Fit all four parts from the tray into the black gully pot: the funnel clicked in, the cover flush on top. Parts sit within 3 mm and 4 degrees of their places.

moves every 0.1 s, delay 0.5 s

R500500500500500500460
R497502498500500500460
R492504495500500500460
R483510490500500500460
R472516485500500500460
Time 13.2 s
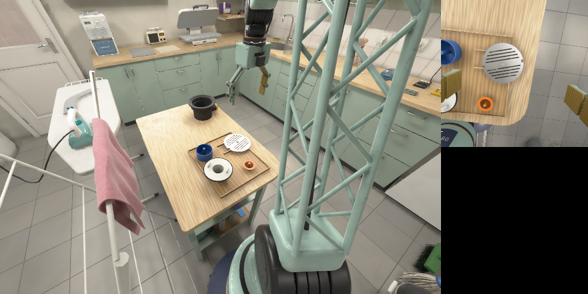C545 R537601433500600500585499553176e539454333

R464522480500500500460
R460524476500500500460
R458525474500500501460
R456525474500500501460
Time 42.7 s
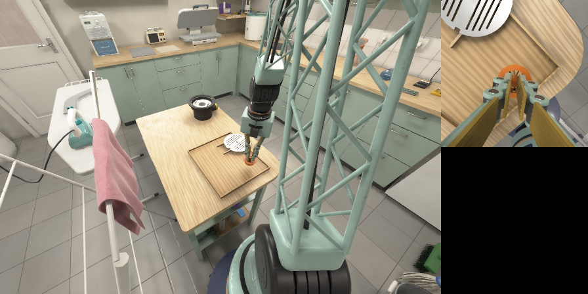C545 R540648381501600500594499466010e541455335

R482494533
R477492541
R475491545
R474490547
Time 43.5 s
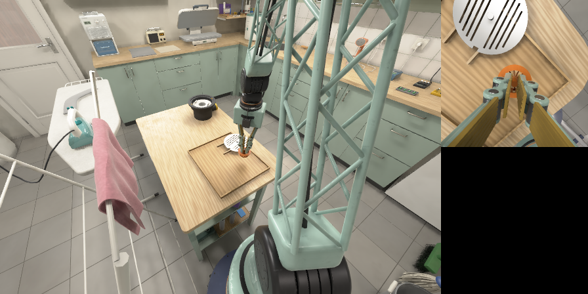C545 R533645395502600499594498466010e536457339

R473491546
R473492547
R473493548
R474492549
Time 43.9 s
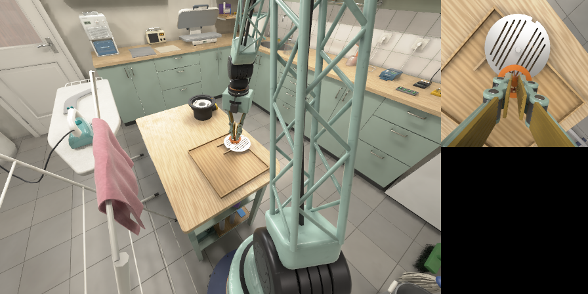C545 R522641415502600498594498466010e530462347

R475491549
R474488549
R473488548
R473490548
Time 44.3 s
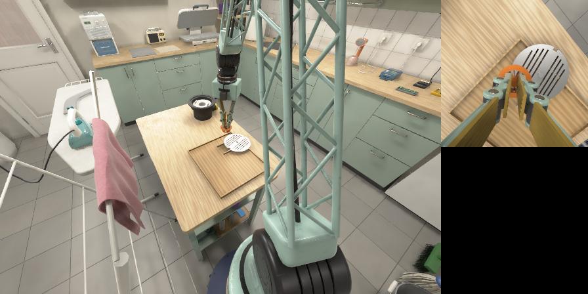C545 R510637434502600499594498466010e524467355

R472494549
R473497549
R474498548
R474500549
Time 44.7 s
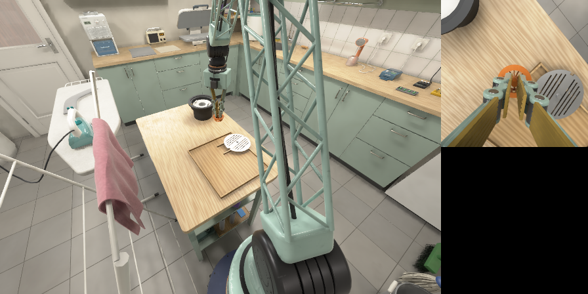C545 R499633455502600498594498466010e519476365

R473500550
R474502547
R476504542
R483510531
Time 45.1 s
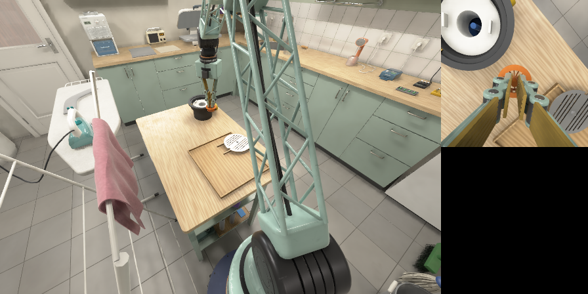C545 R488629475502600498594498466010e513487377

R490516520
R496516510
R499512504
R501507500
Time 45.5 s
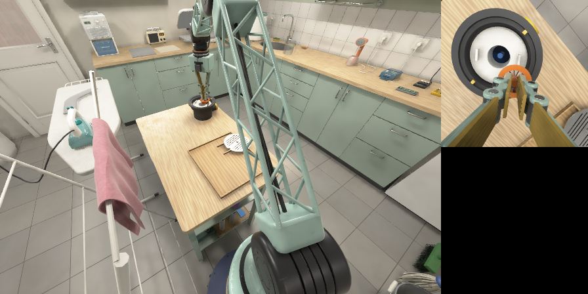C545 R477628495502600498594498466010e506503390

hold
hold
hold
R501503499
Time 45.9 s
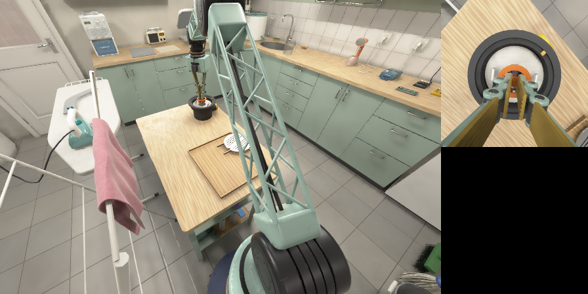C545 R471633505501600499594498466010e503514397

R502507498
R501510498
R501511499
R500511500
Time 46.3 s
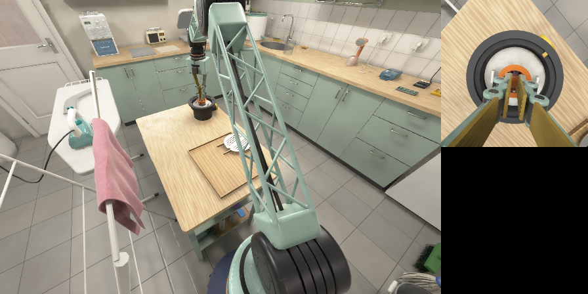C545 R472635505501600500594499466010e503514397

R501512500
R501511500
R501508499
hold
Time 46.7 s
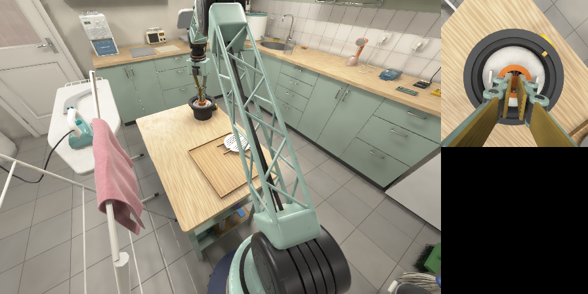C545 R472638504501600500594499466010e503514397

hold
R501502499499500500520
hold
hold
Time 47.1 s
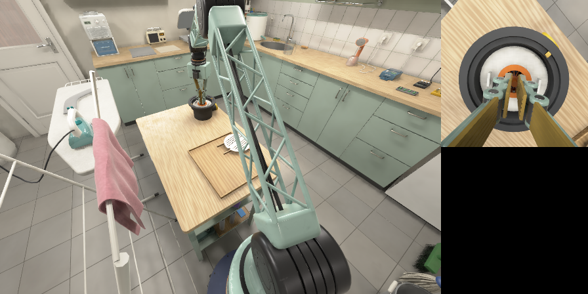C545 R472642504500600500594500466010e503516398

hold
R499500501
R499495501
R500488499
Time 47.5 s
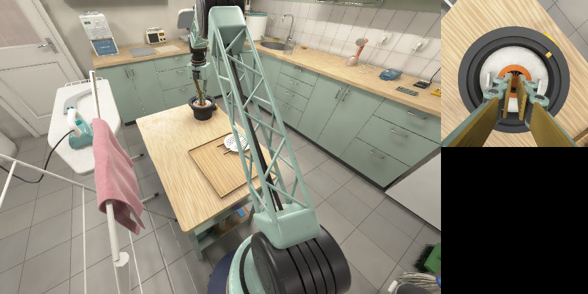C545 R472643504501600500594499466011e503516398

R503476495
R508469489500501500500
R517475477500503500500
R525485466500505500508
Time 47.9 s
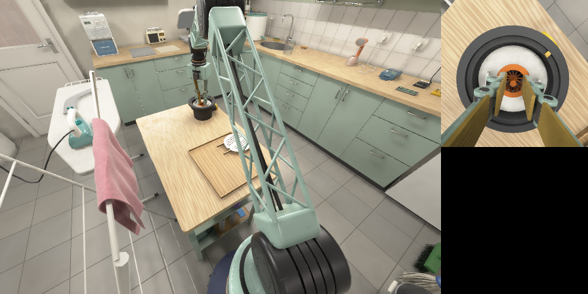C545 R472643504501600500594499466030e503516399

R531493458500506500500
R533497456499506500500
R533501455498506500500
R533503455498506499500
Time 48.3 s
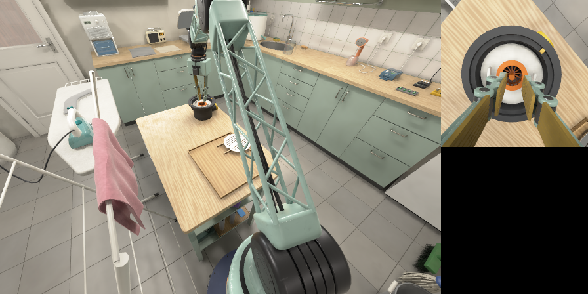C545 R473634502501600500594499466030e504510395

R532504455498506499500
R531506456498506499500
R532511457497506499500
R531514457497506499500
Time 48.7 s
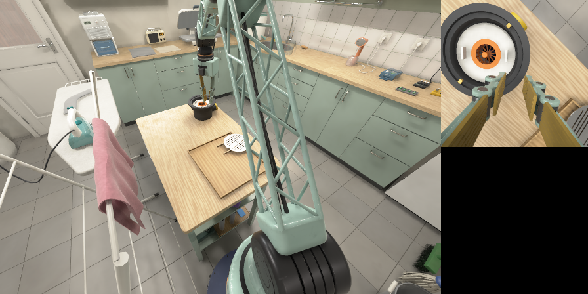C545 R485631486500600502591501459038e512492382

R530515458498506499500
R531515457498506499500
R531514457498506499500
R530515457498506499500
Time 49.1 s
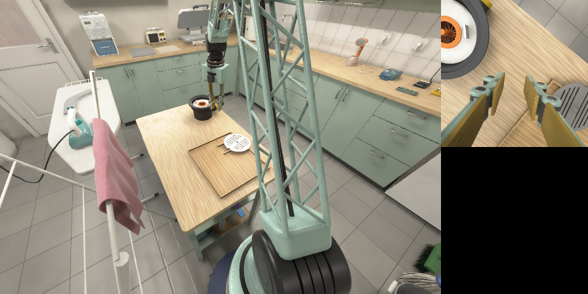C545 R499633467500600502587501451038e519480371

R529516459498505499500
R527517464498505499500
R522519472498504499500
R515519479498503499500
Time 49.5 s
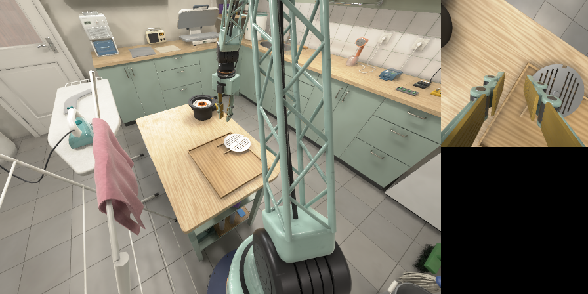C545 R512639449500600501582501443038e526473363

R508516488499502499500
R504512494499501499500
hold
hold
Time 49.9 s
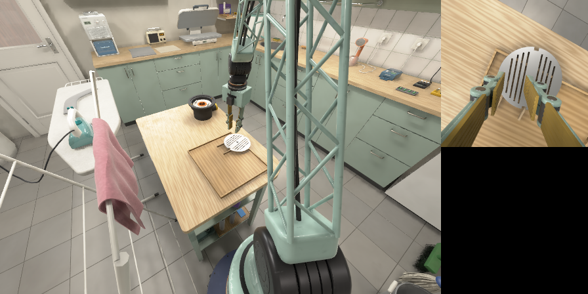C545 R524646432500600501577501437038e532468358

R500500500
hold
hold
hold
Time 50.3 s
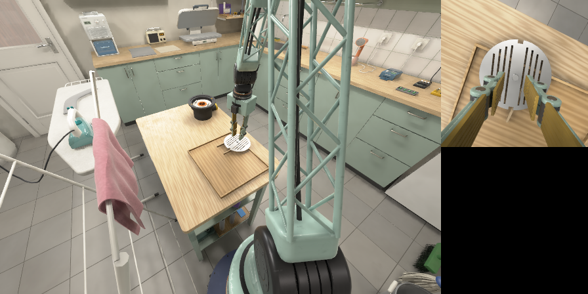C545 R529652426500600501575500434038e534470360

R500505500499500501500
R500511501498500503500
R501516501498500503500
R501517500498500503500
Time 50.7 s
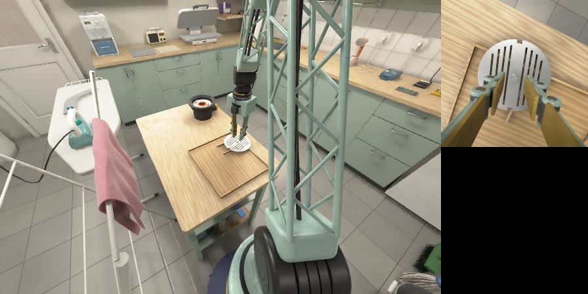C545 R529653425500600500575500434038e534470360

R501514500
R501510501
R500504500
hold
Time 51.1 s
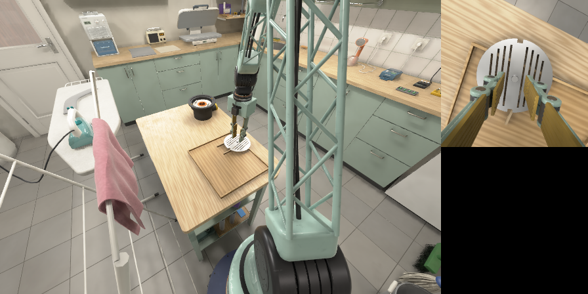C545 R529656426498600498575500434038e534472363

hold
R500501500500500500462
hold
hold
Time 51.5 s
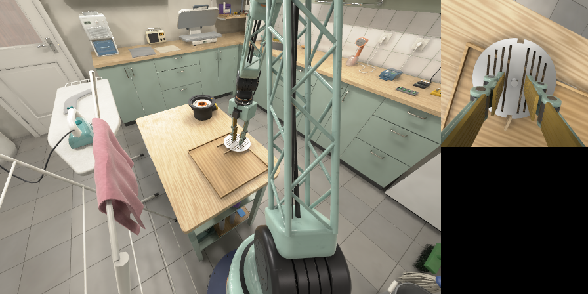C545 R529661426496600496575501434038e536476368

hold
hold
hold
R500499500
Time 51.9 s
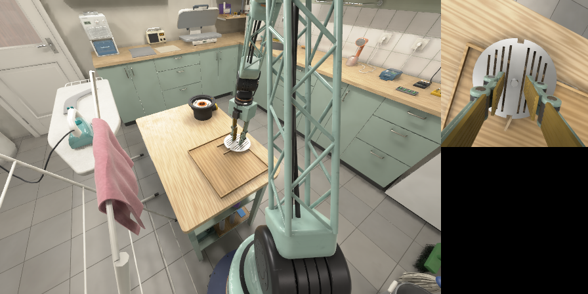C545 R529661426496600497575501434034e536476368

R500495500
R500489500
R499480500
R499476500
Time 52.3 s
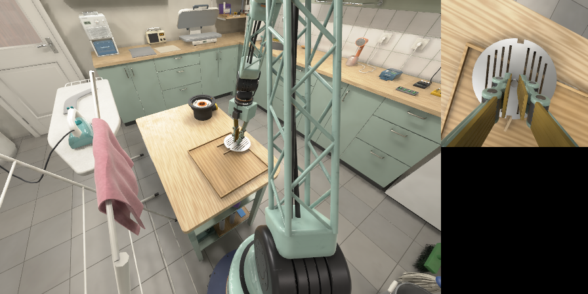C545 R529661426496600497575501434013e536476368

R500479500
R501488500
R501495500
R500498500
hold
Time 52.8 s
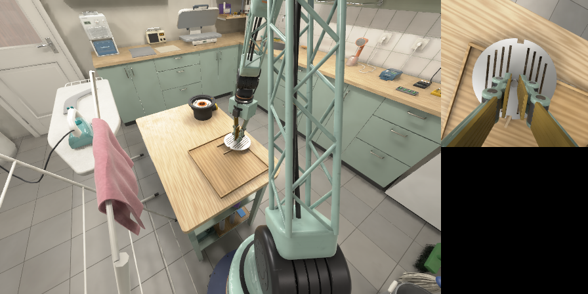C545 R529657426496600497575501434012e536473365

hold
R497498504500501500500
R492495510
R485490520500502499500
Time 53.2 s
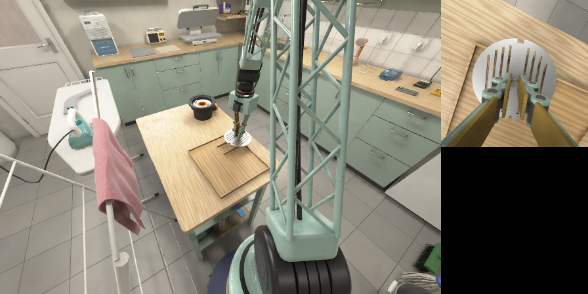C545 R529651426496600497575501434012e536470361

R480485529501504499500
R474482536501504499500
R471480540501504500500
R469480541501505500500
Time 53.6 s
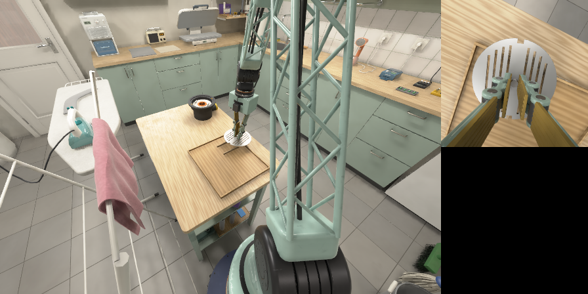C545 R529651426496600497575501434012e536470361

R469481540502505500500
R468482541503505501500
R469484542502505501500
R469488542502505500500
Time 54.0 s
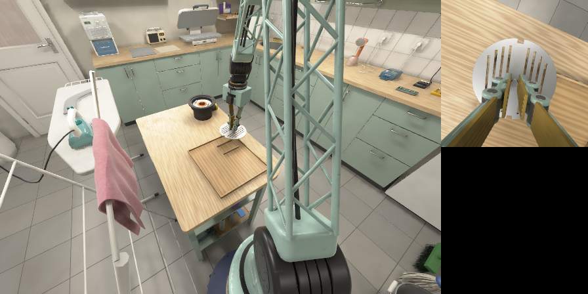C545 R521645437498600497572499431012e531472363

R467492543502504500500
R467496544502504500500
R467498547502505500500
R468500547503505500500
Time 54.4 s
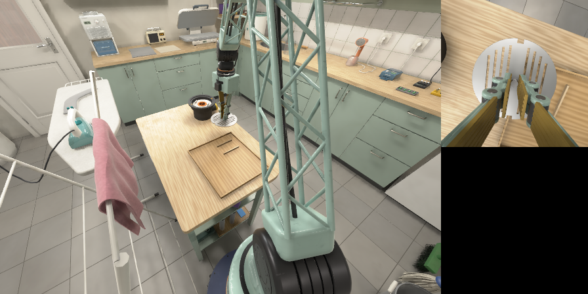C545 R508637455499600497567498426012e524477368

R469499546503505501500
R469500543503504501500
R471500540503504501500
R475502534503503500500
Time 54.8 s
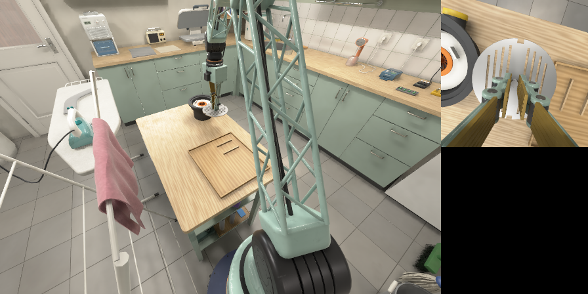C545 R494633473500600497562498421012e516486377

R480502527503503500500
R487505518
R494506509502501501500
R499504503
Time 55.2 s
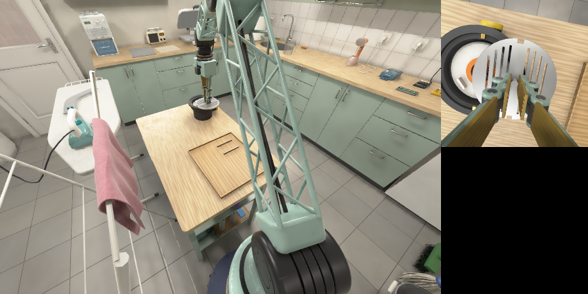C545 R481632492500600497556497417012e508501389

R500501501
hold
hold
R501502500
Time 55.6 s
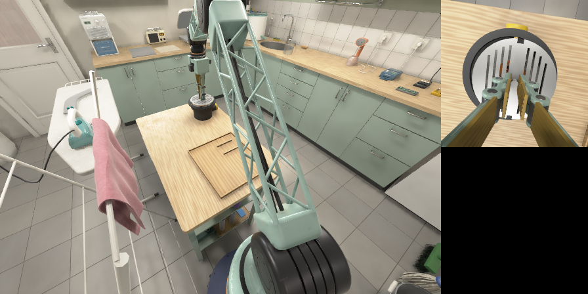C545 R472634504501600499552498415012e503513397

R500504501
R500505501
R500505500
R500504500
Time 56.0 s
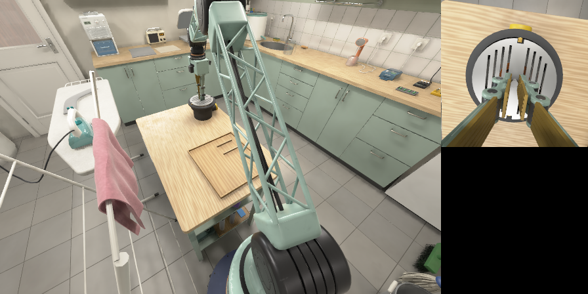C545 R472635504500600500552500414012e503513396

R500504500
hold
hold
R500501500500500500521
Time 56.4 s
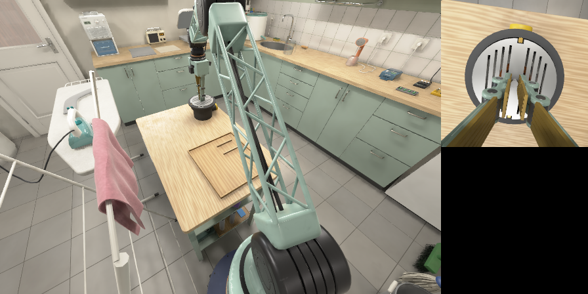C545 R472636504501600499552499414012e503514397

hold
hold
hold
R500501500
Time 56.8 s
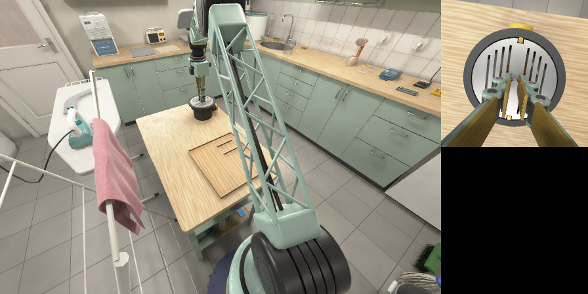C545 R472638504500600500552499414012e503514397

R500497500
R500490500
R500476500
R500465501500500500540
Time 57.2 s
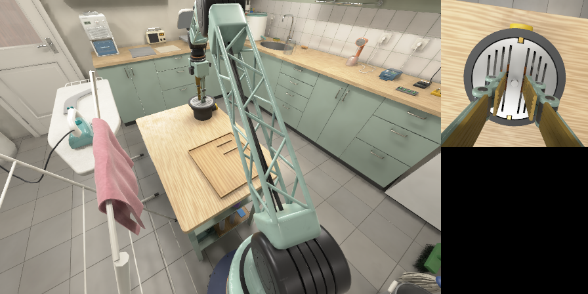C545 R472638505500600500552500415034e503514397

R500459501500500500540
R500458501500500500540
R499464501499500500540
R499471501499500500540
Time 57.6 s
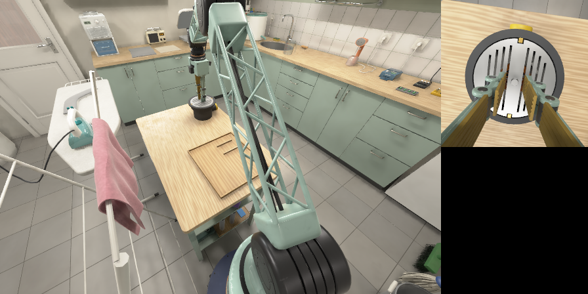C545 R472635505500600500552500414034e503514397

R500481500499500500540
R501488499499500500540
R500495500500500500527
hold
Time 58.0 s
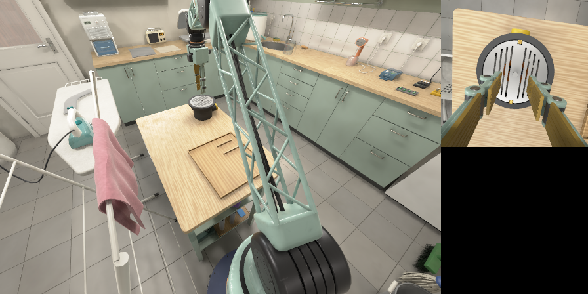C545 R472618505500600501552500415057e504509394

hold
hold
hold
hold
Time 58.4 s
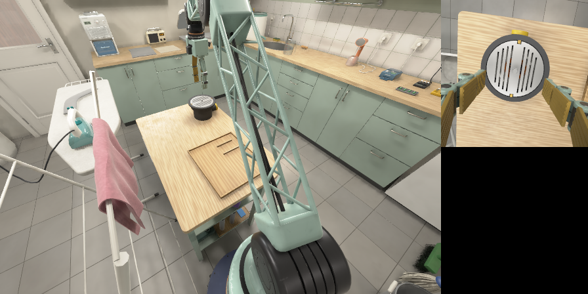C545 R472610505500600500552500415114e504507393

hold
hold
hold
hold
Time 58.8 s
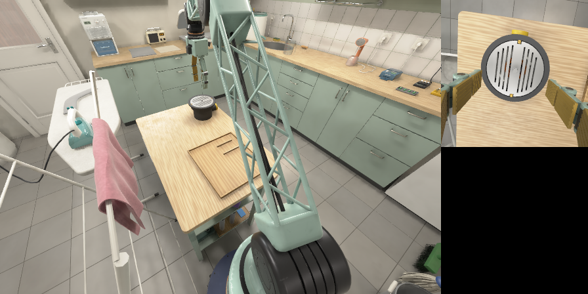C545 R472610505500600500552500415120e504507393

hold
hold
hold
hold
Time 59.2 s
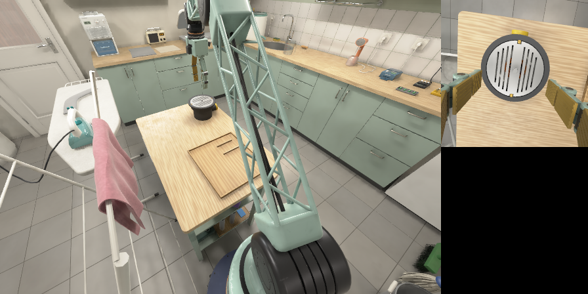C545 R472610505500600500552500415120e504507393

done
